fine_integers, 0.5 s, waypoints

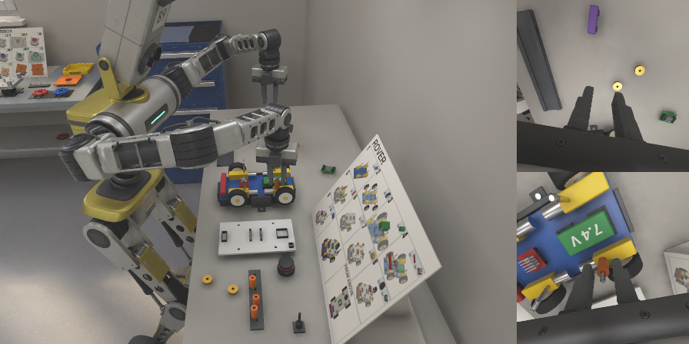R 439 48 86, 0 0 -100, 99 11 0, 25. L 330 360 182, 0 0 -100, 100 1 0, 26. Base. Camera 665 -789 753, -26 76 -59, 95 30 -3
43907,4766,8599,20930,23391,-32,2478,32955,36000,18160,22027,22336,-30,2597,0,0,0

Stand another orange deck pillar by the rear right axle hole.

44197,1698,12741,20938,23400,-38,2478,32974,35994,18167,22028,22334,-28,2597,-5,4,2
